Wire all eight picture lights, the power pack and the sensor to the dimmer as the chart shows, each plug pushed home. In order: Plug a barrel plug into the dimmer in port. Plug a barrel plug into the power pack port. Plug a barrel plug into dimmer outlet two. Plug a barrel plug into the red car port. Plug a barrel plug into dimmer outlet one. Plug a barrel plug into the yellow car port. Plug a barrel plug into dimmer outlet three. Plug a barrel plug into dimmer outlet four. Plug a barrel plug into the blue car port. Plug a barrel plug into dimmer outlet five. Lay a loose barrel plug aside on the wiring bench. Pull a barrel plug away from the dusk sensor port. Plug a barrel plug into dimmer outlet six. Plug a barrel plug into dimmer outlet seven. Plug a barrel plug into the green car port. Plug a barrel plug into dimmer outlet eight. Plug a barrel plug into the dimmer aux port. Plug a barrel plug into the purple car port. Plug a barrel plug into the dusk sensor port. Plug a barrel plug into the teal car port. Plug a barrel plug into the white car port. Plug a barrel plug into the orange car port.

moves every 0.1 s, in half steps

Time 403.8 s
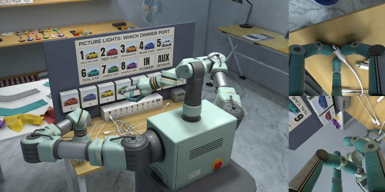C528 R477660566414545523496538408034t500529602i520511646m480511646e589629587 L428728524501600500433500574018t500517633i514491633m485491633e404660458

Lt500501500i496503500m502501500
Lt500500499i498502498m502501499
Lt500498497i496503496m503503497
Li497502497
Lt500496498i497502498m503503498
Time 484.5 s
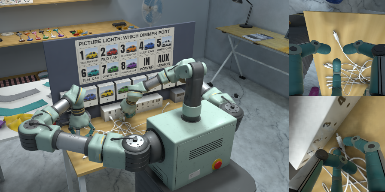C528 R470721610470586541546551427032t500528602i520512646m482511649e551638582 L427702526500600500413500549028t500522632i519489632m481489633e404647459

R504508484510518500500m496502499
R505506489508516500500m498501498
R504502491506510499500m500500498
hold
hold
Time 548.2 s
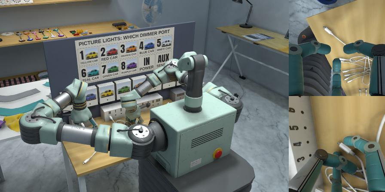C528 R488722606514581557481559422035t500528603i521512647m479512647e539638587 L430694525500600500434500575028t500522633i519489633m481489632e407639459

hold
R501476496 L505496503500506500500
R502452492e502464492 L508496508500514500500
R505422489501496504500 L513496515500522502500
R512410484503492507500 L516498518500526502500
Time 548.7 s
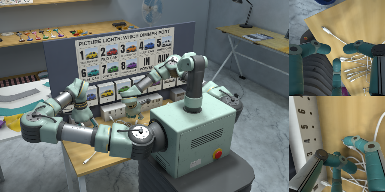C528 R488714605512581558481559421035t500528603i521512647m479512647e540632587 L431694527500600500441500581028t500522633i519489633m481489632e407639460

R518414486505484513500 L517496522500528500500
R522430487508478520500 L519496523500530500500
R521448488509474525500 L517496522500530500500
R521458490506472526500 L517496522500530500500
R519466490506472526500 L517496522500530500500
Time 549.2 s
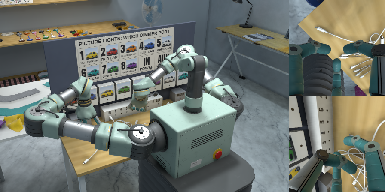C528 R491700602488578562485560422035t500528603i521512647m479512647e553620590 L434694532500600500461500592028t500522633i519489633m481489632e407637467

R519468490504472528500 L517498522500530500500
R519468490502472527500 L518498521500530500500
R520468492501474529500 L518498521500528500500
R520466492500474529500 L518498521500528500500
R519464490497474530500 L515498522502530500500
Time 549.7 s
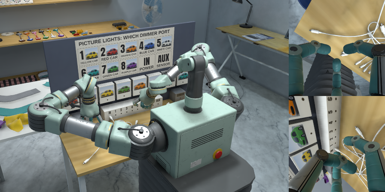C528 R494693600459571557489558420035t500528603i521512647m479512647e572620597 L437694537500600499483501599028t500522633i519489633m481489632e409636473

R517458488495474530500e598518519 L516498520502530500500
R516452483493476529500 L518496521500530500500
R509442478493476531500 L518496521500530500500
R501438469491478531500 L516496520500530500500
R491436461489478530500e561520504 L516498520500528500500
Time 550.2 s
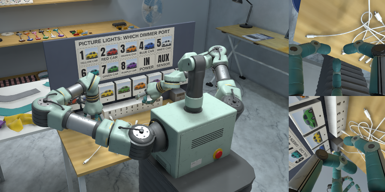C528 R495682596436562545491552415035t500528603i521512647m479512647e593624600 L440694542500600500505500600028t500522633i519489633m481489632e410635478

R480434452487478530500 L516498520500528500500
R474432445486478532500e528514502 L516498520500530500500
R470432442485480531500 L514498520502530500500
R471438446485484527500 L512496517502526500500
R477448456489486522500 L511498513500520500500
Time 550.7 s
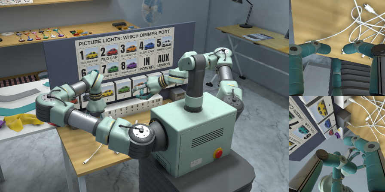C528 R489666583416548526494540408035t500528603i521512647m479512647e599627600 L444694547500600500529500596028t500522633i519489633m481489632e412633484

R486468470 L507498506500512500500
R495484487497496505500
hold
R500498498 L502496499
hold
R504498499 L504498501
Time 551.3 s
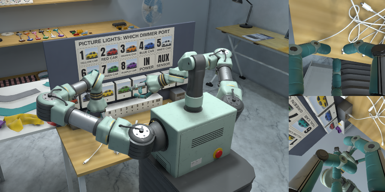C528 R487663581414545523495537407035t500528603i521512647m479512647e599628601 L444694548500600500532500595028t500522633i519489633m481489632e412633485

R520498503 L514502511500508500500
R541498508502500499500e547500492 L527508525500518500500
R567498513 L542512542500530500500
R584498519503500497500 L551516553500536500500
R592496521e607508471 L556516560500540500500
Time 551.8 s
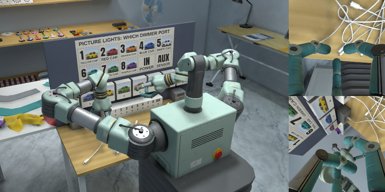C528 R497664583414546523496539408035t500528603i521512647m479512647e611629598 L450696555500600500546500589028t500522633i519489633m481489632e416634494

R594496520501500496500 L556518560500542500500
R592498519501500496500 L554518560502542500500
R591498517503500495500 L552520557502542500500
R590496521e603518446 L549518556502542500500
R588498520501500496500 L547516556500542500500
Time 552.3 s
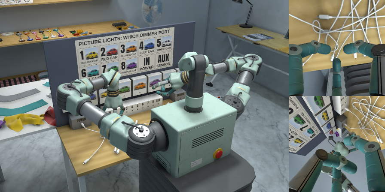C528 R518663588416548524497540409035t500528603i521512647m479512647e636632589 L462701569500600500573500569028t500522633i519489633m481489632e425635509

R576498516501498496500 L543514553500542500500
R561498510 L542514551500540500500
R536496504 L538514550502540499500
L535512551502542499500
L533512551502542500500
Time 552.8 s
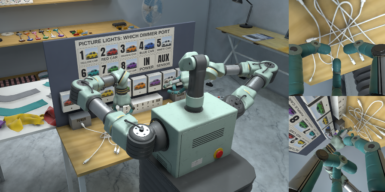C528 R531663591416549523498541409035t500528603i521512647m479512647e650637580 L472705581500600500591500542028t500522633i519489633m481489632e435636521

L535510551500542500500
L537514552500542500500
L539518552502542500500
L539526552502540500500
L539536552502538500500
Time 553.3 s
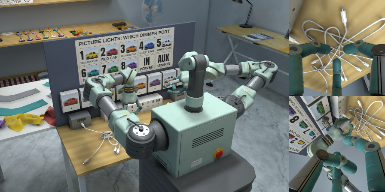C528 R530663591416549524498541409035t500528603i521512647m479512647e650637580 L480709594500600500599500510028t500522633i519489633m481489632e448639532

L536550547500534500500
L533562543502528500500
L526562531502520499500
L519550523502514499500
L510528510
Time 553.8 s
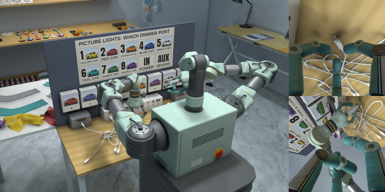C528 R530664592416549524498541409035t500528603i521512647m479512647e650637580 L487722603500600500599500489028t500522633i519489633m481489632e460648539

hold
L500500498
hold
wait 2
L499498496500502500500
L499504496
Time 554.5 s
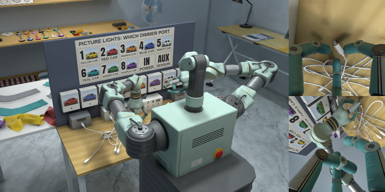C528 R530663591416549523498541409035t500528603i521512647m479512647e650637580 L488724604500600500599500488028t500522633i519489633m481489632e461650540

L499514496500500500500
L499522498
L499522498
L499514498
L499508498
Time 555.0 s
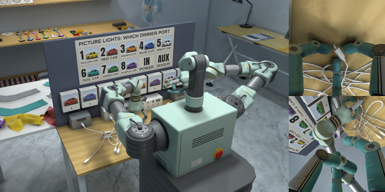C528 R530663591416549523498541409035t500528603i521512647m479512647e650637580 L487728604500600500599500488028t500522633i519489633m481489632e462653540

hold
hold
hold
hold
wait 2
L497498495
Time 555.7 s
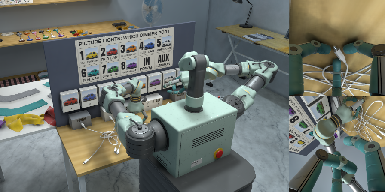C528 R530663591416549524498541409035t500528603i521512647m479512647e650637580 L487729604500600500599500488028t500522633i519489633m481489632e462653540

L496498493
hold
hold
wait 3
L500500498
hold
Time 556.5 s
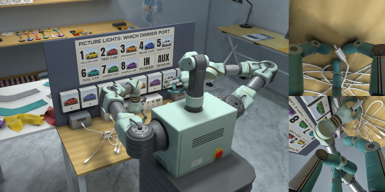C528 R530663591416549523498541409035t500528603i521512647m479512647e650637580 L487729604500600500599500488028t500522633i519489633m481489632e461653540

hold
Li501500500
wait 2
L500496498
L502496499
hold
L503498497
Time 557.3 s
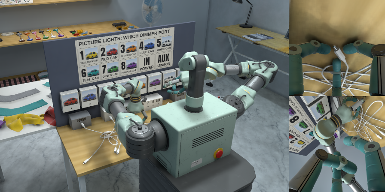C528 R530664591416549523498541409035t500528603i521512647m479512647e650637580 L487729604500600500599500488028t500522633i519489632m481489632e462653540

L501498496
hold
hold
Lt500495500i496502500m504503500
hold
Lt500495500i496502500
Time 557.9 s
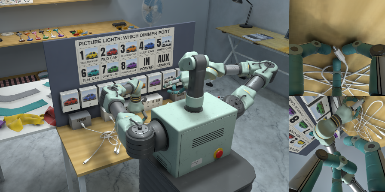C528 R530663591416549524498541409035t500528603i521512647m479512647e650637580 L487729604500600500599500488022t500519633i517490632m483491633e462653540

Lt500496500i496502500m504502500
Lt500501500i496502500m500499500
Li496502500
Lt500499499i499501499m502501499
Lt500496498i497502497m505504497
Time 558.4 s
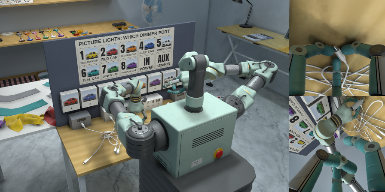C528 R530663591416549524498541409035t500528603i521512647m479512647e650637580 L487729604500600500599500488018t500518633i513492633m485491633e462653540

Li497502497
hold
Lt500497499
L499494498
L499488498m502502499
